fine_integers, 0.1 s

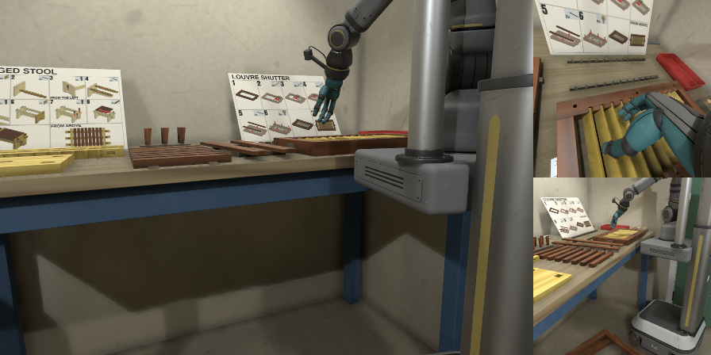R 367 215 896, -2 45 -89, 80 -54 -28, 50, tips 13 8 105, 18 71 105, 4 70 106. Base. Camera -605 500 893, 98 -13 -17, -14 -99 -2
36690,21467,89631,-24215,-12057,-2650,4955,1291,818,10479,1792,7052,10520,379,7016,10551,0,0,0

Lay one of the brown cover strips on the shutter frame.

37128,22805,90160,-23424,-14880,-2425,4970,1297,811,10480,1788,7074,10520,383,7023,10546,1,1,0
